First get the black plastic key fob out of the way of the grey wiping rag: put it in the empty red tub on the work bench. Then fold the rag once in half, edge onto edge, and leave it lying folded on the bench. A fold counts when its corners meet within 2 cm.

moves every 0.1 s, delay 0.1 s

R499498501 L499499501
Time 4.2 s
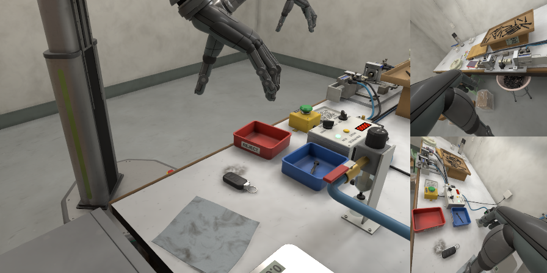C530 R515559402500600500600500494114t518487647i525624648m505625649r485625645l467623622e409491377 L593571605500600500400500506114t518513647i525376648m505376649r485375645l467377622e497561629

Rm500498500
Ri497500500m500477498r500488501l500497501
R498499501i495500500m500448482r500451492l502474508
Ri494500499m502437454r502431465l507437495
Rm503456450r503443437l509429461
Ri498502499m502482466r503475446l506456446
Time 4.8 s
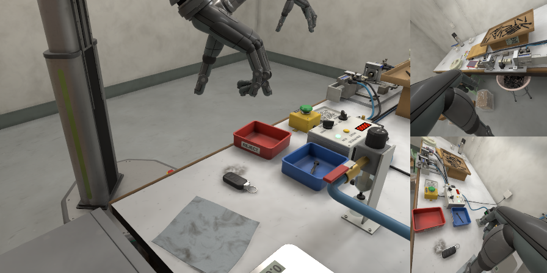C530 R515559402500600500600500494086t518487647i519621649m506561616r486560621l471572625e409491377 L593571605500600500400500506114t518513647i525376648m505376649r485375645l467377622e497561629

Rl501489459
Rm500498492l500501485
Ri499500500m500500494r500500498l501501494
R499502501500498500500t500503501i500496500l501501496
R499509502500494500500t500507501i500493500
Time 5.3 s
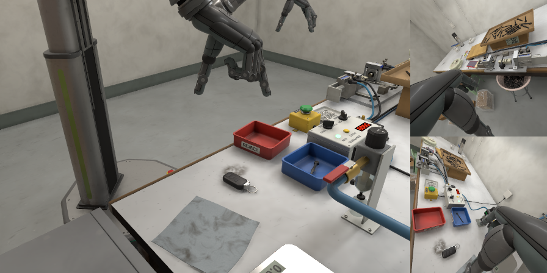C530 R515560402500600500600500494081t518487647i518620649m507552589r488548579l475546573e409491377 L593572605500600500400500506114t518513647i525376648m505376649r485375645l467377622e497561629

R500519503500489500500t500510501i500491500
R500529504500484499500t500511500i500491500
R501535505500480499500t500510500i500490500
R501538505500478499500t500510500i500489500
R502538505500478500500t500510500i500489500
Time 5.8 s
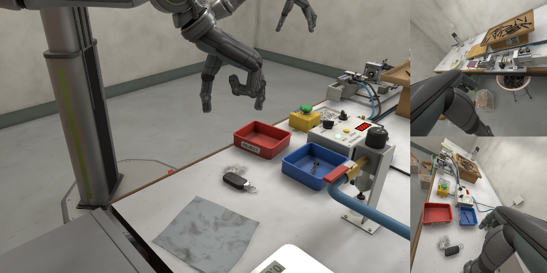C530 R515570403500600500599500513058t518503648i518605649m507552588r488548579l475547571e408504379 L593571605500600500400500506114t518513647i525376648m505376649r485375645l467377622e497561629

R502538505500478500500t500511500i500490500
R502538506500478500500t500510500i500495500
R501539506499478500500t500510500i500495500
R501539506499478500500t500502500i500495500
R501539506499478500500t500511499i501484498m500500497r500500497l500500497
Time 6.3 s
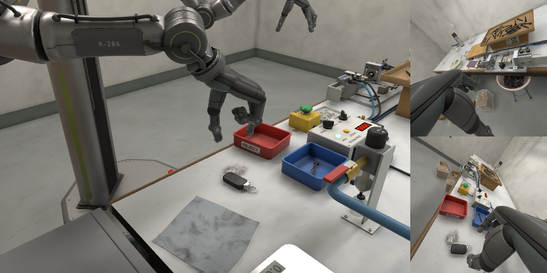C530 R516587404500600500590500544036t518518648i518592649m507552588r488548579l475547571e411525387 L593571605500600500400500506114t518513647i525376648m505376649r485375645l467377622e497561629

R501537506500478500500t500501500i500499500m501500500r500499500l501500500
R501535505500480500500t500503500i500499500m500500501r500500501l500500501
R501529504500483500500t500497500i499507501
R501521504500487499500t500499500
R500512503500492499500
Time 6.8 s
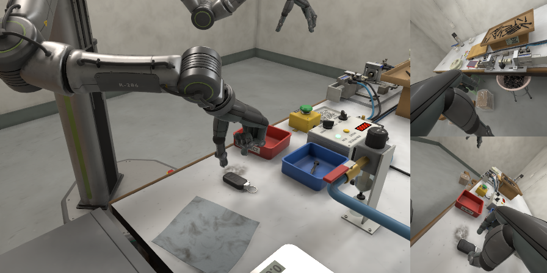C530 R517602406500600500574500568031t518521648i518589649m507552588r488548579l474547571e418540395 L593572605500600500400500506114t518513647i525376648m505376649r485375645l467377622e497561629

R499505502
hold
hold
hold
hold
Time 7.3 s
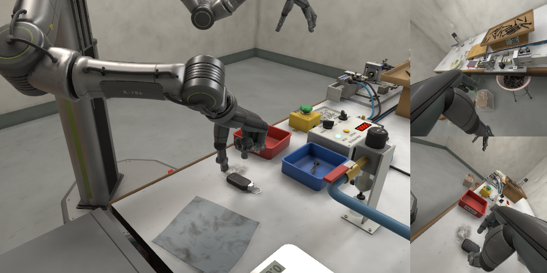C530 R518604407501600500570499571033t518521648i518590649m507552588r488548579l474547571e420542397 L593571605500600500400500506114t518513647i525376648m505376649r485375645l467377622e497561629

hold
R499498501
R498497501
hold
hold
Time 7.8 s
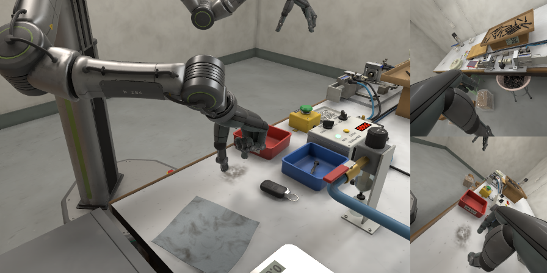C530 R517604406501600500570499571033t518521648i518590649m507552588r488548579l474547571e420542397 L593572605500600500400500506114t518513647i525376648m505376649r485375645l467377622e497561629

hold
R501499500
R508500497500499500500
R517501494500498500500
R531502489499497501500
R542503485499496501500
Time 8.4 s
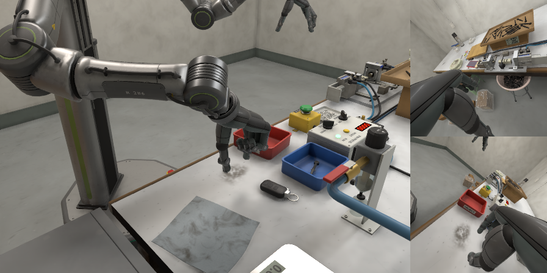C530 R519604405501600500570499572033t518521648i518590649m507552588r488548579l474547571e422543397 L592571605500600500400500506114t518513647i525376648m505376649r485375645l467377622e497561629

R546504484499496500500
R542504486500496500500
R532503489
R523500492499498500500
R513499496
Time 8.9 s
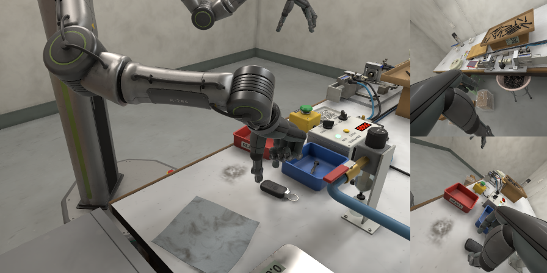C530 R537607400500600501566500575033t518521648i518590649m507552588r488548579l474547571e444545402 L593572605500600500400500506114t518513647i525376648m505376649r485375645l467377622e497561629

hold
hold
hold
hold
hold
R499507499500499500500
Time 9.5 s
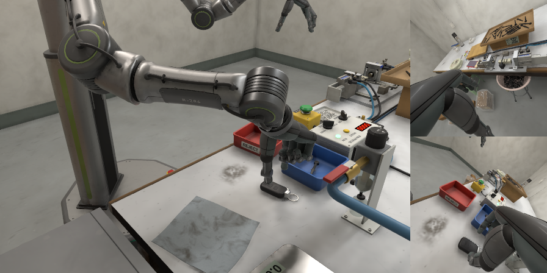C530 R540607398500600500565500576033t518521648i518590649m507552588r488548579l474547571e449544403 L593572605500600500400500506114t518513647i525376648m505376649r485375645l467377622e497561629

R499515498500498500500
R499520497
R499519499
R499517500499499499500
R499514501
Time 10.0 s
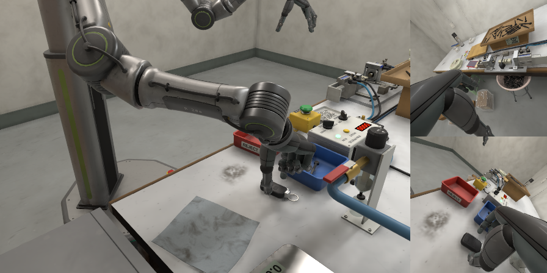C530 R540613397500600500564500577033t518521648i518590649m507552588r488548579l474547571e451546406 L593572605500600500400500506114t518513647i525376648m505376649r485375645l467377622e497561629

R499509501
hold
hold
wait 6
Rt500504500i500496500
Rt500506500i500494500
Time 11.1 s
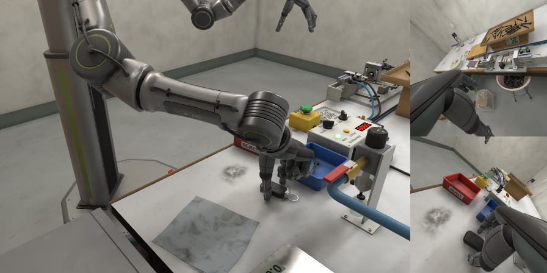C530 R540617397500600499563500578033t518521648i518590649m507552588r488548579l474547571e452547407 L593572605500600500400500506114t518513647i525376648m505376649r485375645l467377622e497561629

Ri500494500
Rt500504500i500494500
Rt500504500i500494500
Rt500504500i500494500
Rt500504500i500494500
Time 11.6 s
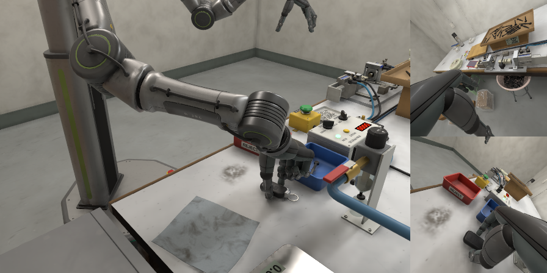C530 R540617397500600499563500578021t518528648i518582650m507552588r488548579l474547571e452547407 L593572605500600500400500506114t518513647i525376648m505376649r485375645l467377622e497561629

Rt500504500i500494500
Rt499500500i500498499
Rt500504499i500494498m500500499r500500499l501500499
Rt500509498i501491497m500500496r500500496l501500497
Rt501511498i501491498
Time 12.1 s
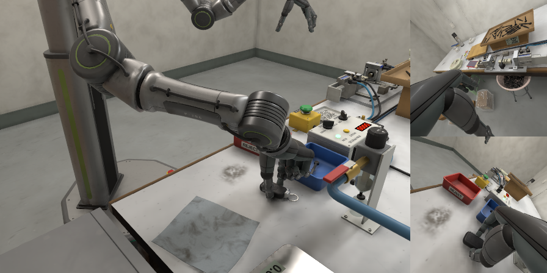C530 R540617397500600499563500578017t518530648i518577649m507552588r488548579l475547571e452547407 L593572605500600500400500506114t518513647i525376648m505376649r485375645l467377622e497561629

Ri501491498m500500496r500500496l501500497
Rt501510498m500500496r500500497l501501497
Rm500500496r500500497l501501497
Rm500500496r500501497l500501497
Rm500500496r500501497l500500497
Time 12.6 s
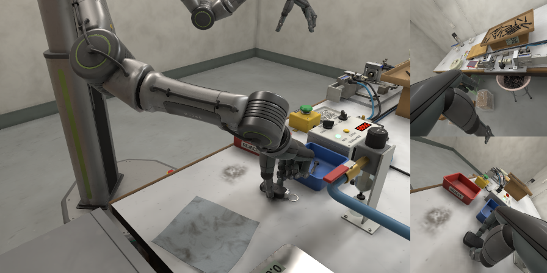C530 R540617397500600499563500578016t518531648i518577649m507552582r488548573l475547566e452547407 L593571605500600500400500506114t518513647i525376648m505376649r485375645l467377622e497561629

hold
R500496501m500500497r500501497l500501497
R499486501
R499474502m500501497r500501498
R498460510
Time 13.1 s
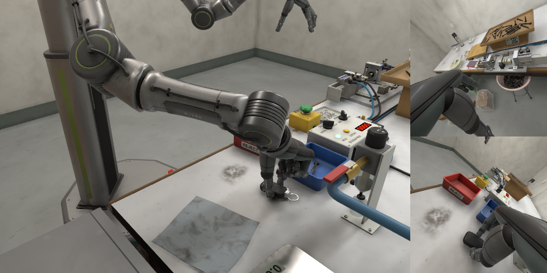C530 R541616397500600499563500578016t518531648i518577649m508552576r489549568l474549562e452547407 L593572605500600500400500506114t518513647i525376648m505376649r485375645l467377622e497561629

R498453519500502500500r499502499l500501499
R498461529500508501500
R498474536500515501500
R498489545501520500500
R499496555501522499500
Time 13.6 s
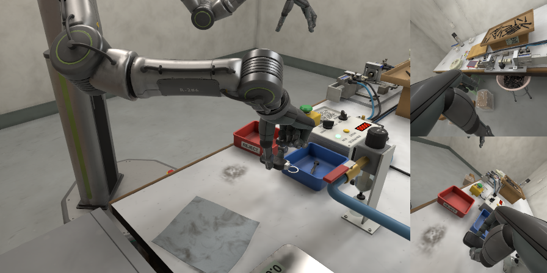C530 R540601405500600498569501573016t518531648i518577649m508553574r488551567l474550560e444545403 L592571605500600500400500506114t518513647i525376648m505376649r485375645l467377622e497561629

R498499561501523499500
R498499564501523499500
R498499564501523499500
R499499564501523499500
R499500561500522500500
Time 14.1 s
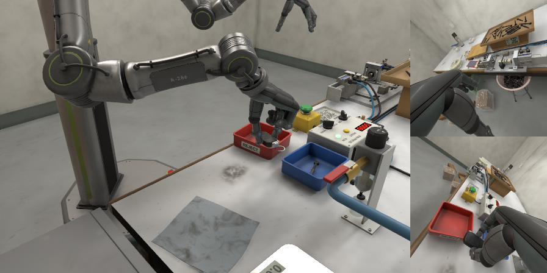C530 R539601429500600499588501547016t518531648i518577649m508553574r488551567l474550560e435558413 L593571605500600500400500506114t518513647i525376648m505376649r485375645l467377622e497561629

R499500556500520500500
R499500545500516500500
R499499534500512500500
R498499519
R499499509
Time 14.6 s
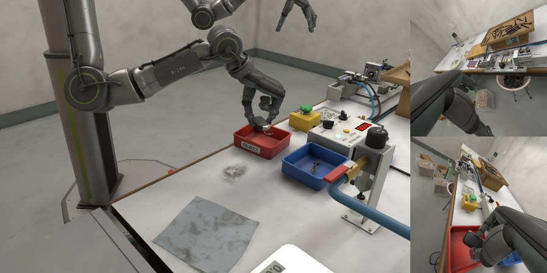C530 R538601451500600500598500521016t518531648i518577649m508553574r488551567l474550560e434572434 L593572605500600500400500506114t518513647i525376648m505376649r485375645l467377622e497561629

hold
hold
hold
hold
R498507500
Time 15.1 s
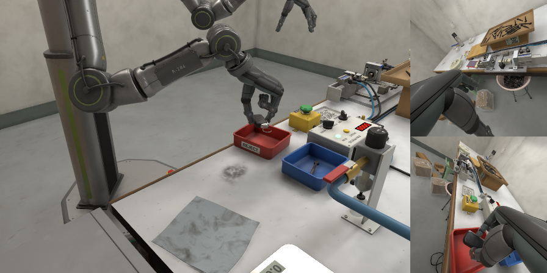C530 R538601453500600500598500519016t518531648i518577649m508553574r488551567l474550560e434574437 L593572605500600500400500506114t518513647i525376648m505376649r485375645l467377622e497561629

R498517499
R497526499
R498529499
R498526500
R499522501
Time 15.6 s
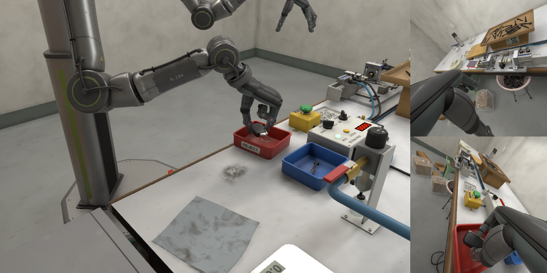C530 R537609452500600500598500519016t518531648i518577649m508553574r488551567l474550560e432575439 L593572605500600500400500506114t518513647i525376648m505376649r485375645l467377622e497561629

R499516501
R499512501
R499507500
hold
hold
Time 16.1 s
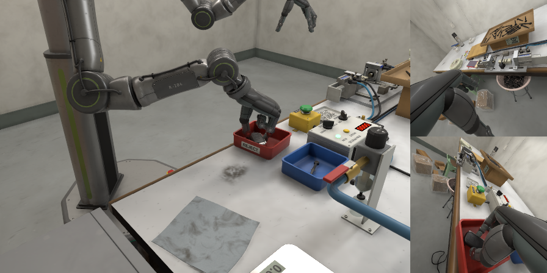C530 R537616453500600500598500519016t518531648i518577649m508553574r488551567l474550560e430577442 L593572605500600500400500506114t518513647i525376648m505376649r485375645l467377622e497561629

hold
Rt500505499i501495499
Rt500499500i500499500
Ri500501500
hold
Rt500499500i500501500
Ri500501500
Rt500495500i500505500m500500501r500500501l500500501
Ri500506500m500500502r500498505l500499502
Rt500498500m500498509r500499505l501497506
Rt500501500i500502500m500499510r500496505l501499504
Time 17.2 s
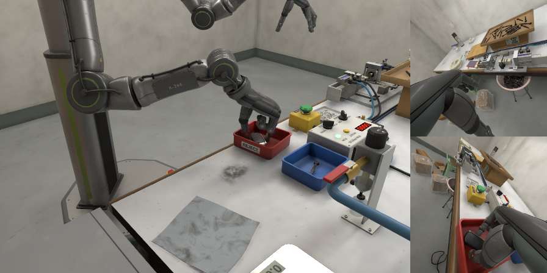C530 R537616452500600500598500519025t518526648i518583649m508553575r488550569l474549562e430577442 L593572605500600500400500506114t518513647i525376648m505376649r485375645l467377622e497561629

Rm500499509r500497505l501499506
Rm500500505l501499505
hold
Rm500500502r500501502
Rl500500501
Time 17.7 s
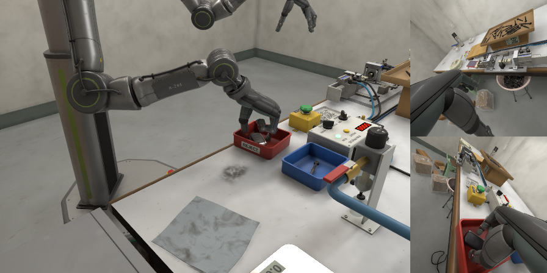C530 R537616452500600500598500519024t518527648i518585650m508551588r488547577l475547570e430577442 L593572605500600500400500506114t518513647i525376648m505376649r485375645l467377622e497561629

hold
Rr500501501
R499495501e502496502 L499495500e501495500
R499488501e502489502 L499488500e501488500
R499478501e503480501 L499478501e501479500
R499470500e503474500 L499470501e503473500
R499465500e504472498 L499465501e504469501
R499467500e504472499 L499467500e503470500
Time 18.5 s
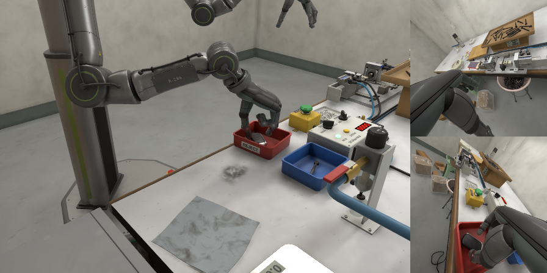C530 R537610453500600499598500519024t518527648i518585650m508551588r488548578l474547571e430572442 L593566605500600500400500506114t518513647i525376648m505376649r485375645l467377622e497555629

R499471500e503473501 L499471500e502472500
R499473500e503473501 L499473501e501472499
R499473501e503473502 L499473501e501472500
R499472501e503473501 L499472501e501472500
R499473501e503474502 L499473501e501472499
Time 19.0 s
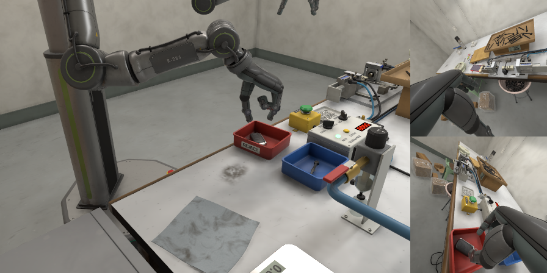C530 R537598452500600499598500519024t518527648i518585650m508551588r488548578l474547571e430560442 L593553605500600500400500506114t518513647i525376648m505376649r485375645l467377622e497544629

R499477500e502474503 L499477501e499474499
R499485500e502480503 L499485500e498481499
hold
hold
hold
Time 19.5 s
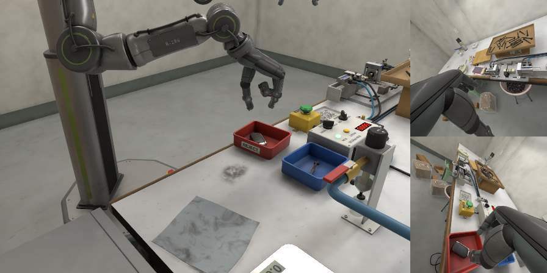C530 R537590452500600500598500519024t518527648i518585650m508551588r488548578l474547571e430551443 L593545605500600500400500506114t518513647i525376648m505376649r485375645l467377622e497535629

L499498501
hold
hold
R494499491500503500500t500499500
R489501480500506500500
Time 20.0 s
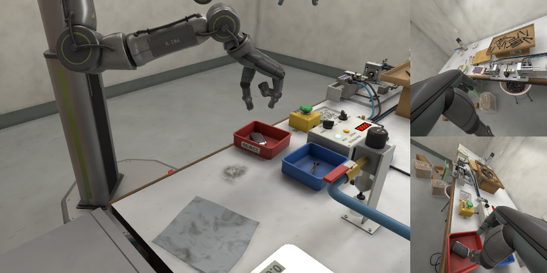C530 R537590452500600500598500519024t518527648i518585650m508551588r488548578l474547571e430551443 L593545605500600500400500506114t518513647i525376648m505376649r485375645l467377622e497535629

R482503465500510500500
R476504454500512500500
R472505446500514500500
R470506443500514500500
R470506443499515500500
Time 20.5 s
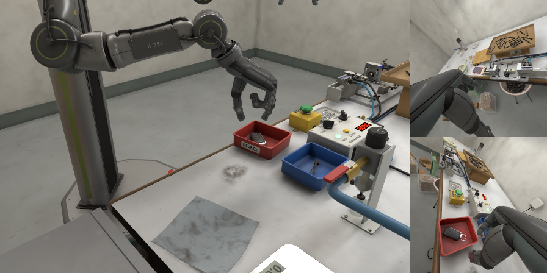C530 R529592436499600500600501504025t518526648i518585650m508551588r488548578l474547571e421546432 L593545605500600500400500506114t518513647i525376648m505376649r485375645l467377622e497535629

R471505442499515499500
R471505442499515499500
R471506442499515500500
R471506443500515500500
R470506444500515500500
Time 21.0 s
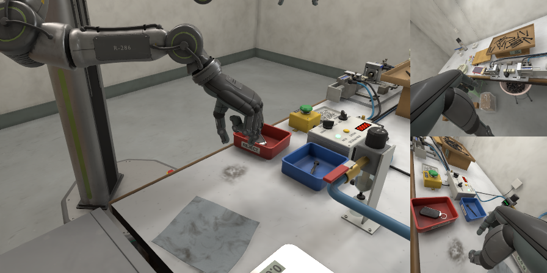C530 R518595411500600500598500482025t518526648i518585650m508551588r488548578l474547571e409536417 L593545605500600500400500506114t518513647i525376648m505376649r485375645l467377622e497535629

R470505444499515500500
R470505444499515500500
R471505444499515500500
R471505444499515499500
R473505446499514499500
